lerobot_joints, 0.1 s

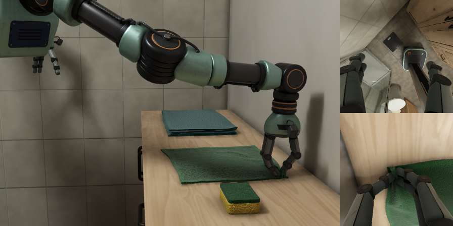R joints 17 57 51 -126 85 11, 395 -683 19, -2 3 -100, -73 68 4, 1, tips 0 -12 146, 12 7 147, -12 6 148. L joints -25 136 122 -62 45 -59, 410 363 215, 0 0 -100, 0 -100 0, 126, tips 0 75 145, 12 -74 147, -12 -74 147. Torso joints 818. Camera -520 -1102 348, 75 64 -19, 65 -76 0
{"right_j1.pos": 16.6, "right_j2.pos": 56.6, "right_j3.pos": 50.6, "right_j4.pos": -125.5, "right_j5.pos": 85.5, "right_j6.pos": 10.6, "right_grip.pos": 1, "right_thumb_x.pos": 0.0, "right_thumb_y.pos": -12.2, "right_thumb_z.pos": 145.6, "right_index_x.pos": 11.5, "right_index_y.pos": 6.8, "right_index_z.pos": 147.1, "right_middle_x.pos": -11.5, "right_middle_y.pos": 5.7, "right_middle_z.pos": 147.6, "left_j1.pos": -25.4, "left_j2.pos": 136.5, "left_j3.pos": 121.8, "left_j4.pos": -62.1, "left_j5.pos": 44.8, "left_j6.pos": -59.0, "left_grip.pos": 100, "left_thumb_x.pos": 0.0, "left_thumb_y.pos": 75.2, "left_thumb_z.pos": 145.4, "left_index_x.pos": 11.5, "left_index_y.pos": -74.1, "left_index_z.pos": 146.5, "left_middle_x.pos": -11.5, "left_middle_y.pos": -74.1, "left_middle_z.pos": 146.5, "t1.pos": 818.0}

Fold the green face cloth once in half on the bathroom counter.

{"right_j1.pos": 17.2, "right_j2.pos": 55.9, "right_j3.pos": 49.4, "right_j4.pos": -126.2, "right_j5.pos": 85.1, "right_j6.pos": 10.0, "right_grip.pos": 0, "right_thumb_x.pos": 0.0, "right_thumb_y.pos": 9.3, "right_thumb_z.pos": 134.6, "right_index_x.pos": 11.5, "right_index_y.pos": -11.3, "right_index_z.pos": 138.2, "right_middle_x.pos": -11.5, "right_middle_y.pos": -10.7, "right_middle_z.pos": 138.6, "left_j1.pos": -25.5, "left_j2.pos": 137.0, "left_j3.pos": 121.8, "left_j4.pos": -61.5, "left_j5.pos": 44.5, "left_j6.pos": -59.2, "left_grip.pos": 100, "left_thumb_x.pos": 0.0, "left_thumb_y.pos": 75.2, "left_thumb_z.pos": 145.4, "left_index_x.pos": 11.5, "left_index_y.pos": -74.1, "left_index_z.pos": 146.5, "left_middle_x.pos": -11.5, "left_middle_y.pos": -74.1, "left_middle_z.pos": 146.5, "t1.pos": 817.6}
